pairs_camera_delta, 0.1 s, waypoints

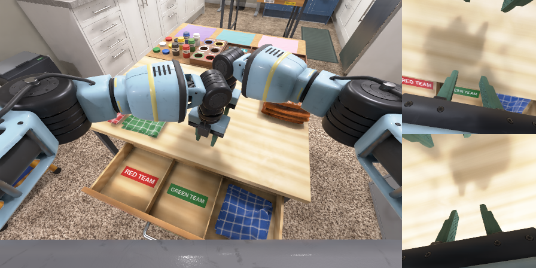R 64 -74 616, -7 58 81, -92 -36 18, 43. L 16 19 547, -6 58 81, 91 36 -19, 43. Base. Head 0 53. Camera 1272, 0 -61 -80

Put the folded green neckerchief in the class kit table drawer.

R: position x=+0 y=+0 z=+0 rotation rx=-0.2 ry=+0.2 rz=+0.0 | L: position x=+0 y=+1 z=+0 rotation rx=-0.2 ry=+0.2 rz=+0.7 | base forward=+15 left=+41 turn_left=+0.0 | head pan=+0.0 tilt=+0.2
